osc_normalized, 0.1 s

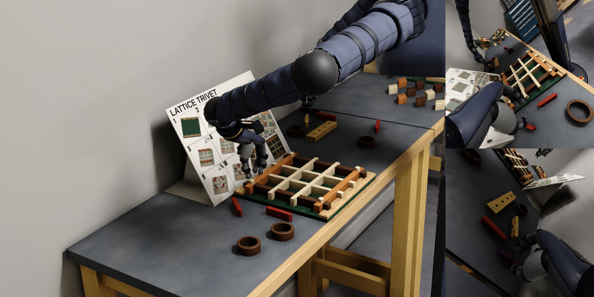R 411 -506 42, 17 -4 -98, 26 96 0, 24, tips 15 27 125, 23 67 126, 6 67 125, -10 40 66, -22 39 59. L 413 308 142, 0 0 -100, 37 93 0, 23, tips 15 -28 124, 24 -66 126, 6 -66 126, -10 -40 66, -21 -39 59. Base. Camera -2 1783 866, 29 -87 -39, -95 -29 -6

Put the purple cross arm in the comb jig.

[0.001, 0.003, -0.028, 0.000, 0.000, 0.000, 0.50, 0.000, 0.000, 0.000, 0.000, 0.000, 0.000, 0.000, 0.000, 0.000, 0.000, 0.000, 0.000, 0.000, 0.000, 0.000, 0.000, 0.000, 0.000, 0.000, 0.000, 0.000, 0.51, 0.000, 0.000, 0.000, 0.000, 0.000, 0.000, 0.000, 0.000, 0.000, 0.000, 0.000, 0.000, 0.000, 0.000, 0.000, 0.000, 0.000, 0.000]
